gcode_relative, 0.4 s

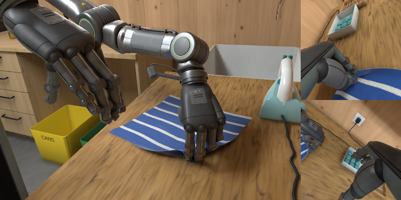R 679 -202 226, 0 0 -100, 100 0 0, 114, tips 18 -13 147, 25 124 148, 5 125 149, -15 125 145, -33 123 122. L 815 -18 19, 0 0 -100, -48 88 0, 0, tips 18 -44 149, 28 -59 149, 8 -58 150, -12 -48 77, -25 -47 70. Camera 961 -512 410, -40 81 -43, 91 41 -7

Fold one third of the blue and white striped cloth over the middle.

T2 G91 G1 X-3.1 Y4.1 Z14.7 A0.1 B-0.1 C2.9 S0.0
T2 M100 (thumb) 0.0 -4.5 -1.7
T2 M100 (index) -0.3 1.9 -0.8
T2 M100 (middle) -0.1 1.6 -1.0
T2 M100 (ring) 0.0 0.0 -3.1
T2 M100 (little) 0.5 -1.1 -2.8
